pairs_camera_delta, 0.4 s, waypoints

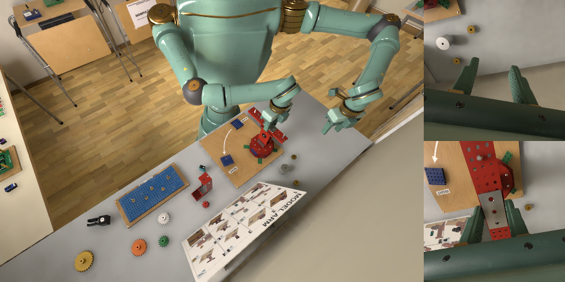R 238 -63 831, 1 49 87, 80 -53 29, 33. L 470 -44 800, 2 50 87, 98 -19 9, 47. Base. Camera 913, -1 -49 -87

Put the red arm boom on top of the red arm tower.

R: position x=-1 y=+4 z=+8 grip=-10 | L: position x=+0 y=+0 z=+0 | base forward=+0 left=+0 turn_left=+0.0
